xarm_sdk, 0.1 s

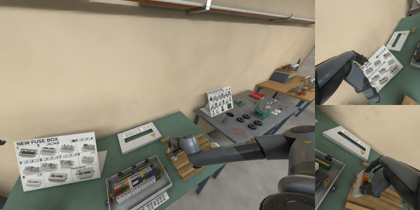R 492 -217 990, 0 0 -100, 100 7 0, 24, tips 16 19 123, 26 73 125, 6 44 63, -14 42 56. L 430 465 1301, 0 0 -100, -97 26 0, 96, tips 17 13 122, 29 -106 123, 6 -107 125, -18 -107 121. Base. Head -14 34. Camera 136 -22 1605, 80 -20 -56, -25 -97 0
right.set_servo_cartesian([491.6, -216.8, 989.7, -180.0, 0.1, 94.2])
right.set_gripper_position(209)
right.move_thumb(15.7, 18.6, 123.4)
right.move_index(25.9, 73.0, 124.7)
right.move_middle(5.6, 44.4, 63.2)
right.move_ring(-13.5, 42.2, 56.3)
left.set_servo_cartesian([430.2, 465.3, 1301.3, 179.9, 0.1, -104.9])
left.set_gripper_position(850)
left.move_thumb(16.9, 12.7, 121.9)
left.move_index(29.1, -106.0, 123.5)
left.move_middle(5.6, -107.0, 124.6)
left.move_ring(-18.0, -107.0, 121.0)
base.move(0.0, 0.0, 0.0)
head.move(-14.3, 34.3)

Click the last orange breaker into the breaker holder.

right.set_servo_cartesian([474.0, -168.8, 992.6, -179.9, 0.0, 94.3])
right.set_gripper_position(75)
right.move_thumb(19.7, 39.8, 119.2)
right.move_index(23.9, 52.0, 118.7)
right.move_middle(5.6, 45.2, 63.2)
right.move_ring(-13.5, 43.0, 56.4)
left.set_servo_cartesian([430.2, 465.4, 1301.6, 179.9, 0.1, -104.9])
left.move_thumb(16.8, 12.6, 122.0)
left.move_middle(5.6, -106.9, 124.6)
base.move(0.0, -0.1, 0.0)
